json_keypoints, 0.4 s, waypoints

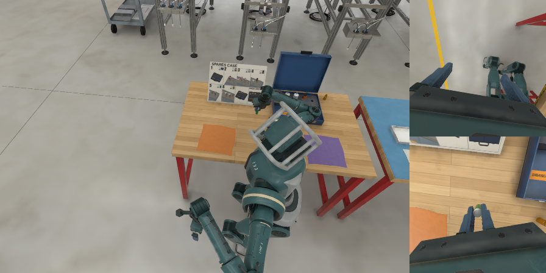R 179 -532 138, 13 -22 -97, -86 -50 0, 16. L 289 352 216, 0 0 -100, 0 -100 0, 110. Base. Camera 166 657 1272, 20 -59 -79, -95 -32 0
{"right": {"points": [162.5, -505.2, 253.8, 194.0, -522.6, 137.9, 163.0, -540.7, 137.7]}, "left": {"points": [288.9, 351.9, 336.4, 289.0, 286.9, 216.4, 288.9, 416.9, 216.4]}, "base": [0.0, 0.0, 0.000]}

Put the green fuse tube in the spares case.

{"right": {"points": [162.5, -505.2, 253.6, 191.9, -523.7, 137.7, 164.8, -539.5, 137.6]}, "left": {"points": [288.9, 351.9, 336.3, 289.0, 286.8, 216.3, 288.9, 416.8, 216.3]}, "base": [-24.5, -4.7, 0.000]}
